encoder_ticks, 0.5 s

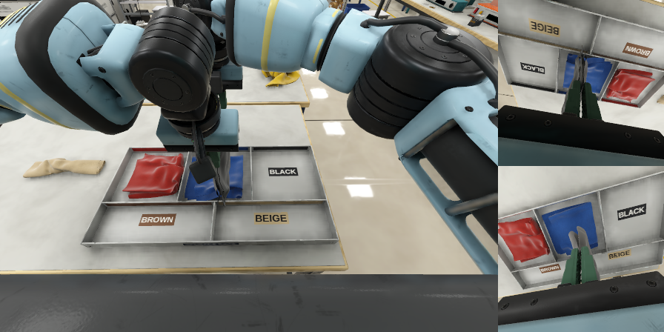R joints 120 -8 -90 51 -83 95 59, 556 69 1070, 2 0 -100, 0 -100 0, 4. L joints 117 27 -81 121 89 -98 93, 402 72 1069, 20 0 -98, 0 100 0, 5. Torso joints 454. Base. Head 0 52. Camera 160 0 1362, 62 0 -79, 0 -100 0
3418,1960,1029,2625,1105,3126,2716,4,3380,2357,1124,3422,3060,935,3108,5,454,0,0,2048,2048,2640

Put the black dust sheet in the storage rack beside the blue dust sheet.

3408,1939,1019,2524,1087,3113,2629,0,3369,2326,1108,3346,3017,947,3065,7,454,0,0,2048,2047,2639
